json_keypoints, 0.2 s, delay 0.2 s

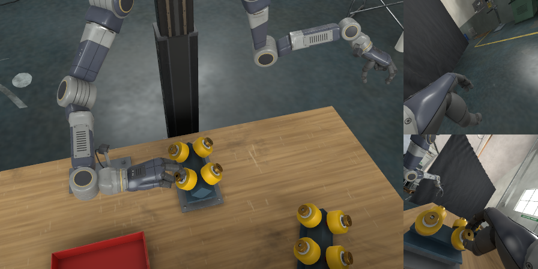R 524 -134 129, -2 71 -70, 11 70 71, 21, tips 15 28 125, 24 63 126, 6 64 125, -10 43 56, -22 41 51. L 266 698 80, 19 16 -97, -49 -84 -23, 62, tips 15 -8 124, 24 -85 125, 6 -85 125, -10 -40 67, -21 -39 59. Base. Camera 1009 -188 870, -63 16 -76, 26 97 0
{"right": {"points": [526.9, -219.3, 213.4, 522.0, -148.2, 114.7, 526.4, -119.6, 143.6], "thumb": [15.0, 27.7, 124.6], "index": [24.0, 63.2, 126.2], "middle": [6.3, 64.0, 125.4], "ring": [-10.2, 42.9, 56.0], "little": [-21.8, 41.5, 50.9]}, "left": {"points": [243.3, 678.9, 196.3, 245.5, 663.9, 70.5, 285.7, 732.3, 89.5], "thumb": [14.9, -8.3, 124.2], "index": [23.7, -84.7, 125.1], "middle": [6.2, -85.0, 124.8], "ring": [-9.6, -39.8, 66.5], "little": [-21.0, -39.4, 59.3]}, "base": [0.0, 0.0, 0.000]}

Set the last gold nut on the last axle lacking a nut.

{"right": {"points": [525.3, -219.9, 211.7, 515.9, -139.8, 121.9, 533.1, -126.2, 136.1], "thumb": [17.6, 46.4, 119.6], "index": [22.0, 51.6, 122.7], "middle": [5.9, 56.4, 122.4], "ring": [-10.6, 42.5, 55.6], "little": [-21.4, 41.4, 50.9]}, "left": {"points": [243.5, 678.6, 197.0, 245.5, 663.6, 71.1, 285.9, 732.2, 90.2], "thumb": [14.9, -8.8, 124.2], "index": [23.7, -84.1, 125.1], "middle": [6.1, -85.2, 124.8], "ring": [-9.7, -40.3, 66.1], "little": [-20.9, -39.3, 59.3]}, "base": [0.0, 0.1, 0.000]}
